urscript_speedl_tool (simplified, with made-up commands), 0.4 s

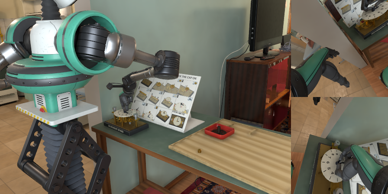R -134 473 1325, 1 100 1, -34 -1 94, 5, tips 17 32 106, 18 59 108, 7 45 63, -10 43 56, -22 42 51. L -455 449 1377, 0 100 0, -68 0 -73, 96, tips 15 12 123, 21 -106 124, 4 -106 125, -13 -107 122, -28 -104 102. Base. Camera 1390, -1 29 96, 100 5 0

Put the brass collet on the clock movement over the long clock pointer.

right: speedl(in_tool([0.000, -0.002, -0.037, 0.00, 0.00, 0.00]), a=5)
right: rq_move(213)
right: set_thumb([0.000, -0.012, 0.001])
right: set_index([-0.003, 0.024, -0.002])
right: set_middle([0.000, -0.002, 0.014])
right: set_ring([0.001, -0.001, 0.010])
right: set_little([-0.001, -0.002, 0.008])
left: speedl(in_tool([0.000, 0.000, 0.000, 0.00, 0.00, 0.00]), a=5)
left: rq_move(0)
left: set_thumb([0.000, 0.000, 0.000])
left: set_index([0.000, 0.000, 0.000])
left: set_middle([0.000, 0.000, 0.000])
left: set_ring([0.000, 0.000, 0.000])
left: set_little([0.000, 0.000, 0.000])
set_base([0.000, 0.000, 0.000])
